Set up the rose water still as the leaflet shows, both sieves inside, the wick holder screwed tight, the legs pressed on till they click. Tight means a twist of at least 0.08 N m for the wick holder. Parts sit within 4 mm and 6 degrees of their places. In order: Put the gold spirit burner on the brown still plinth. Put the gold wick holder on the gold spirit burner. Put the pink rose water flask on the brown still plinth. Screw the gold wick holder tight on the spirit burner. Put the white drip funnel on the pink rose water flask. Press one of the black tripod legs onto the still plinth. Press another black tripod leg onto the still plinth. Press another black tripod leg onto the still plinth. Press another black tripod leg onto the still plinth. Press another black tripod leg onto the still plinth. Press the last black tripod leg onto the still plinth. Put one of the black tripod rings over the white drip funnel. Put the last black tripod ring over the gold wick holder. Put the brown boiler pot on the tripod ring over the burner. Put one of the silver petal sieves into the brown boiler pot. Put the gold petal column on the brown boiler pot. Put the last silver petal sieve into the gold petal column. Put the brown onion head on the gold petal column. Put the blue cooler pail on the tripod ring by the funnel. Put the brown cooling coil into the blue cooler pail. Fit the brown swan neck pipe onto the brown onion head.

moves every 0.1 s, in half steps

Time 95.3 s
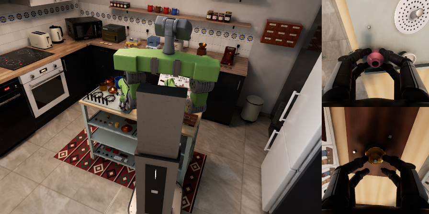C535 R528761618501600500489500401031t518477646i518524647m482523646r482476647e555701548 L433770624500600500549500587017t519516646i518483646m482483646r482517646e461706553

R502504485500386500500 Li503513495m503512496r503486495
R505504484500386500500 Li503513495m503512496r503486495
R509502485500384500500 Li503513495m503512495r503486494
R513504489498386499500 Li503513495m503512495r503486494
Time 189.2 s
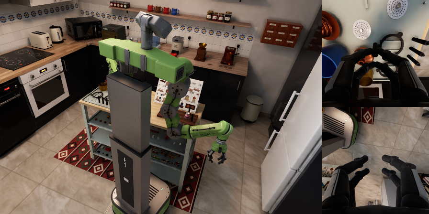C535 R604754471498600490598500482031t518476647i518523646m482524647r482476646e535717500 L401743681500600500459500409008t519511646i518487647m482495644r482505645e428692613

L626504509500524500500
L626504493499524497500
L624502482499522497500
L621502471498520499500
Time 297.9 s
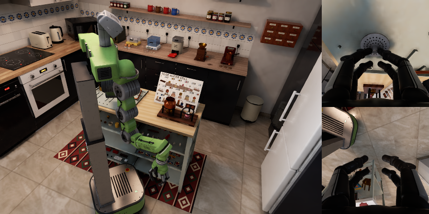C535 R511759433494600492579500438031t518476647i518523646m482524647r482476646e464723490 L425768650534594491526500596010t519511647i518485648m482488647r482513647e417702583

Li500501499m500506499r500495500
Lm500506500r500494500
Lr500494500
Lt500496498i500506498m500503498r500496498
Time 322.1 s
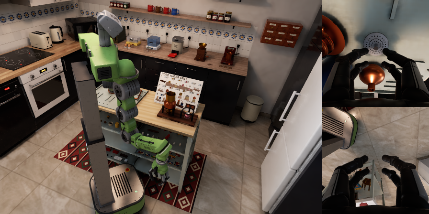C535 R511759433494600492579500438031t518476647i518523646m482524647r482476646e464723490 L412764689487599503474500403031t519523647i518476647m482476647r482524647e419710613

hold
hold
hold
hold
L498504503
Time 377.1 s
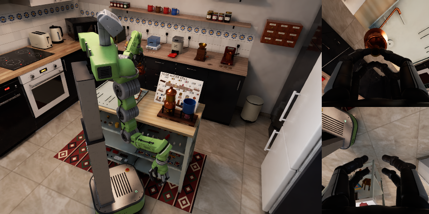C535 R511759433494600492579500438031t518476647i518523646m482524647r482476646e464722490 L458690709507599514413513452015t519515646i518484646m482495646r482504646e433663637

L607428467513502494500e537468455
L611434464514500492500e539476458
L614442462511500493500e543478463
L616452460504500493500
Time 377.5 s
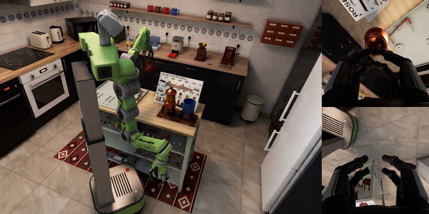C535 R511759433494600492579500438031t518476647i518523646m482524647r482476646e464722490 L481676701512597523414521454015t519515646i518484646m482495646r482504646e442657631

L619462458494500494500
L621474459484500495500
L624484458480500495500
L625494457480500495500
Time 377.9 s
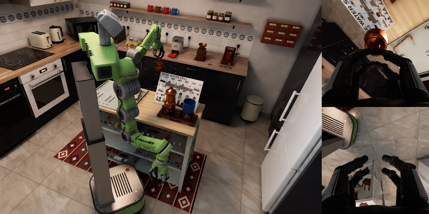C535 R511759433494600492579500438031t518476647i518523646m482524647r482476646e463722490 L506670690514598513415519451015t519515646i518484646m482495646r482504646e455649632

L620504449480500495500
L616508440480500495500
L611512429480500495500
L606514422483502494500e548488468
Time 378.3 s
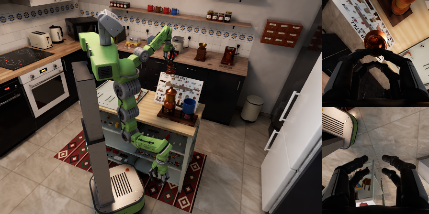C535 R511759433494600492579500438031t518476647i518523646m482524647r482476646e463722491 L529672676516599499415513449015t519515646i518484646m482495646r482504646e468645632

L598516412488502500500e545490453
L589518404495502504500e547498442
L581520397500500507500e545506434
L574520393500500507500
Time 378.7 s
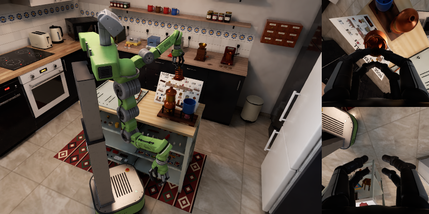C535 R511759433494600492579500438031t518476647i518523646m482524647r482476646e463722491 L546675655512599496414509449015t519515646i518484646m482495646r482504646e478644623

L569520387500502507500
L562522386500502507500
L560528387499502509500
L559534388499502509500
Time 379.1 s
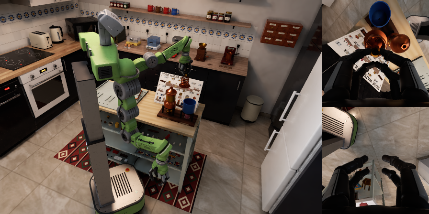C535 R511759433494600492579500438031t518476647i518523646m482524647r482476646e463722491 L558680630506600497413503450015t519515646i518484646m482495646r482504646e487646611

L558544390499502509500e538506430
L553554397500500507500e532506433
L542566420e523524444
L528572447
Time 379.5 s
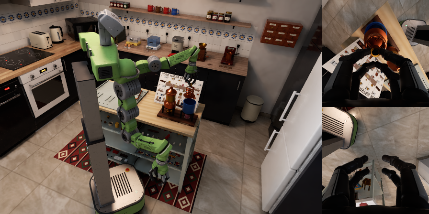C535 R511759433494600492579500438031t518476647i518523646m482524647r482476646e463722491 L568691610501600497413499450015t519515646i518484646m482495646r482504646e494648599

L516566474
L508550495
L504528505
L501512505
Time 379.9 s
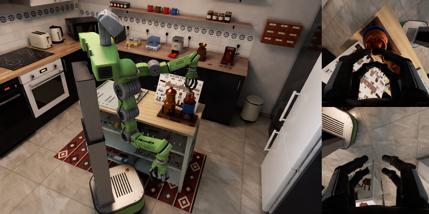C535 R511759433494600492579500438031t518476647i518523646m482524647r482476646e463722491 L569699608502600497413500450015t519515646i518484646m482495646r482504646e495655597

hold
hold
hold
L504502500
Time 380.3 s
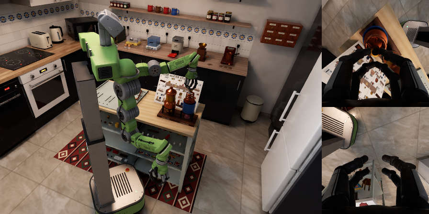C535 R511759433494600492579500438031t518476647i518523646m482524647r482476646e463722491 L569700608502600497413500450015t519515646i518484646m482495646r482504646e495656597

L507504497
L508504495
L508506495
L505508499
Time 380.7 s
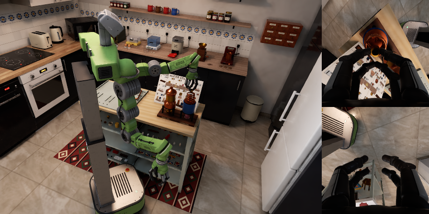C535 R511759433494600492579500438031t518476647i518523646m482524647r482476646e463722491 L570700606502600497413500450015t519515646i518484646m482495646r482504646e495656597

L503510502
L502512504
L502514504
L502514504
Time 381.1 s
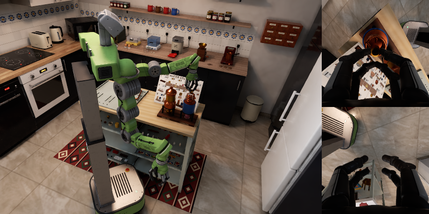C535 R511759433494600492579500438031t518476647i518523646m482524647r482476646e463722491 L570702606502600497413500450015t519515646i518484646m482495646r482504646e495657596

L502514504
L501514503
L502512504
hold
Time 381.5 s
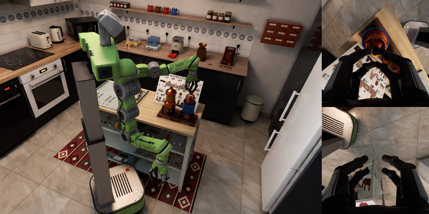C535 R511759433494600492579500438031t518476647i518523646m482524647r482476646e463722491 L570705606502600497413500450015t519515646i518484646m482495646r482504646e495658596

hold
hold
L502520504
L501540503
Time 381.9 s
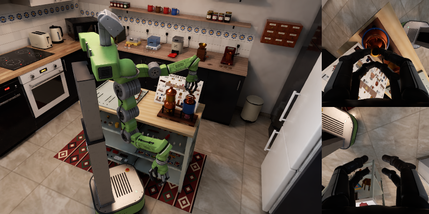C535 R511759433494600492579500438031t518476647i518523646m482524647r482476646e463722491 L570707606502600497413500450015t519515646i518484646m482495646r482504646e495659596

L501556503
L503558502
L503560502
L502558504
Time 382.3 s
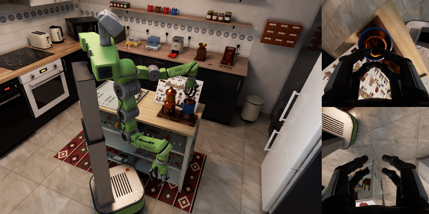C535 R511759433494600492579500438031t518476647i518523646m482524647r482476646e463722491 L569718606501600497413500450015t519515646i518484646m482495646r482504646e494665596

L502550504
L502538504
L503522502
hold
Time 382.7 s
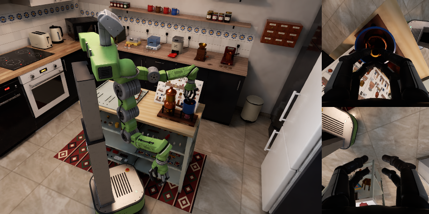C535 R511759433494600492579500438031t518476647i518523646m482524647r482476646e463722491 L570724606502600497413500450015t519515646i518484646m482495646r482504646e494668596

hold
L502506504
L502508504t500478489i499533482m500530480r500469479
Lt500492497i500512496m500511495r500488495
Lt500501500i500500501m500499500r500501500
Lt500501500i500499500r500501500
Lt500502500i500499500m500499500r500502500
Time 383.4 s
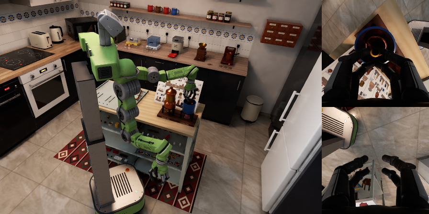C535 R511759433494600492579500438031t518476647i518523646m482524647r482476646e463722491 L569724606502600497413500450019t519517646i518482647m482492646r482506646e493669596

Li500499499m500499499r500502499
Lt500506500i500495500m500494500r500506500
Lt500510500i500490500m500485500r500515500
Lt500508500i500491500r500515500
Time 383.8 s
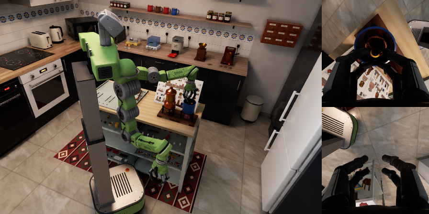C535 R511759433494600492579500438031t518476647i518523646m482524647r482476646e463722491 L570725606502600497413500450033t519524646i518476646m482484646r482515646e493669596

Lt500503500i500496500m500489500r500512500
L502498504t500498500i500501500
L502478504i500503500
L501454505i500502500m500502500r500498500
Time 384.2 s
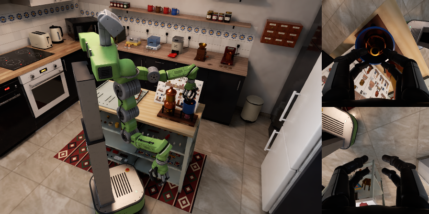C535 R511759433494600492579500438031t518476647i518523646m482524647r482476646e463722491 L569721606502600497413500450033t519524646i518475646m482477646r482523646e493668596

L494426513t500496500i500504500m500504500r500496500
L483412527500502500500i500504500
L461416553500510500500t500496500i500504500
Re507502492 L440436576502516501500t500499500m500503500r500497500e461476521
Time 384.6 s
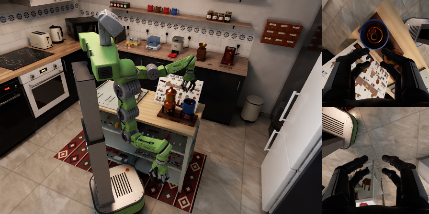C535 R511759433494600492579500438031t518476647i518523646m482524647r482476646e463722491 L564704613503600497411502454025t519520646i518479646m482480646r482520646e491664599

Re508504491 L424464594502520501500t500492498i500512496m500512496r500488496e448482527
L418486600501522503500t500499500i500502500m500502500r500498500e440486529
Re507498492 L415504601501522503500t500493498i500510497m500509497r500491497e437492527
L412514599501522503500t500503501i500496502m500494502r500506502
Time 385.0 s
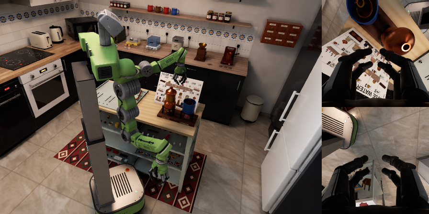C535 R511759433494600492579500438031t518476647i518523646m482524647r482476646e463722491 L546701632504600498405503468013t519515645i518486645m482488644r482512644e479662606

L411526593500520504500
L408534589501518505500i500494502
L407544584501518505500
L406554581500518507500
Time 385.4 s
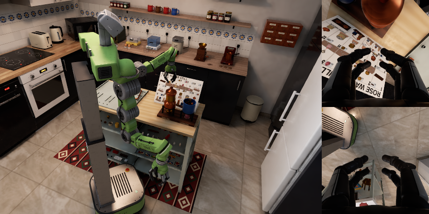C535 R511759433494600492579500438031t518476647i518523646m482524647r482476646e463723491 L527707649502600498402501481022t519519646i518481646m482482646r482518646e467666612

L407558577500516507500
L406562574501516505500e442526502
L407562572500516504500e443526501
L408564570500516504500e445528502
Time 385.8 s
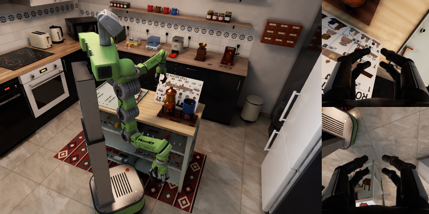C535 R511759433494600492579500438031t518476647i518523646m482524647r482476646e463722491 L507719664498600498400498492022t519519646i518481646m482481646r482519646e455672615

L408562570501514503500e448530501
L407562572502514501500e448532501
L409562573501514498500e451528503
L409564573501514498500e455530505
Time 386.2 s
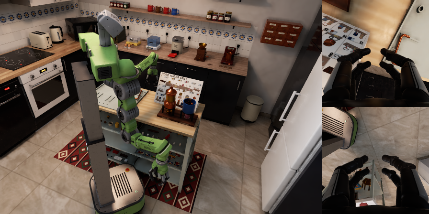C535 R511759433494600492579500438031t518476647i518523646m482524647r482476646e464723490 L488731678499600499400499503022t519519646i518481646m482481646r482519646e446678619

L410566571503514499500e458530507
L412572571503514499500e460530508
L417578567501514498500e463528510
L425586562501514498500e467530512
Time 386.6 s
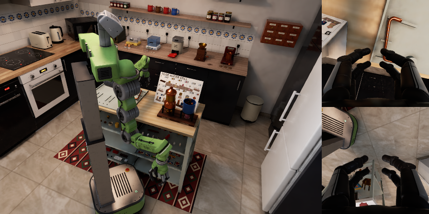C535 R511759433494600492579500438031t518476647i518523646m482524647r482476646e464724490 L469745691500600499401500513022t519519646i518481646m482481646r482519646e439684624

Re503494495 L441588551
L458588538502504501500
L479574523
L494560510
